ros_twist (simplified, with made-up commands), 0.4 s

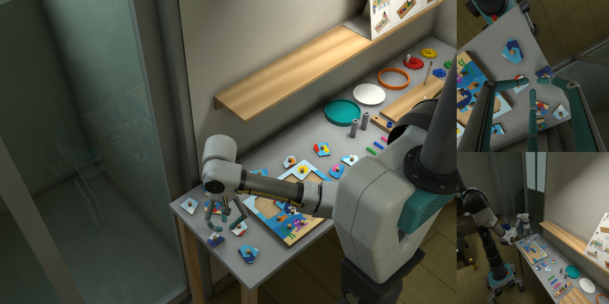R 455 18 59, -1 -1 -100, 87 48 -1, 22, tips 0 -17 200, 15 9 200, -15 9 200. Base. Camera -224 515 1262, 54 -41 -73, -64 -77 -4

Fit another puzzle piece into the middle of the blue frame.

twist: {linear: {x: 0.006, y: 0.044, z: -0.018}, angular: {x: 0.00, y: 0.00, z: 0.00}}
gripper: {position: 0.022}
thumb: {thumb_x: 0.000, thumb_y: 0.000, thumb_z: 0.000}
index: {index_x: 0.000, index_y: 0.000, index_z: 0.000}
middle: {middle_x: 0.000, middle_y: 0.000, middle_z: 0.000}
cmd_vel: {linear: {x: 0.000, y: 0.000}, angular: {z: 0.000}}
